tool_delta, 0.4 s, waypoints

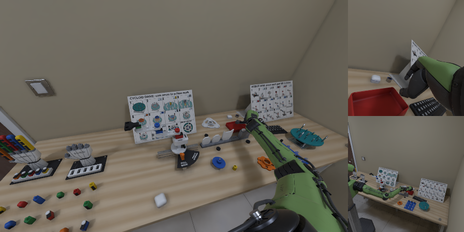R 502 487 658, 20 78 59, 46 -60 65, 16, tips 15 25 125, 15 69 126, 7 43 74, -10 40 66. Base. Head -25 35. Camera 574, 0 57 82, 100 0 0

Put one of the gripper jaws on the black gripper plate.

R445519468500512470499t500501499i500500500m500500499r500500500 B500500500
